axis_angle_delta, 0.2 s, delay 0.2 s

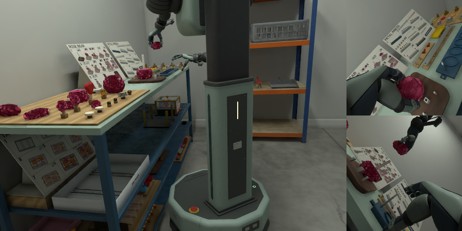R 640 -139 861, 45 64 -62, 24 58 78, 81, tips 13 -10 103, 18 89 104, 3 89 105, -11 90 102. L 568 36 1002, 9 -13 -99, -81 -58 0, 44, tips 12 -7 105, 18 -64 105, 3 -65 105, -11 -63 102. Base. Camera -986 681 1026, 87 -40 -28, -44 -90 -7

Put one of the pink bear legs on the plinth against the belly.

right position: 0.0 0.0 0.0; thumb: 0.0 0.0 0.0
left position: 0.4 -0.4 -1.1; rotation: 0.06 -0.09 -0.99 10.5; gripper: 3.0; thumb: 0.0 -1.8 -0.2; index: 0.0 1.0 -0.2; middle: 0.0 0.5 -0.1; ring: 0.0 0.3 -0.1
base: 0.0 0.0 0.0
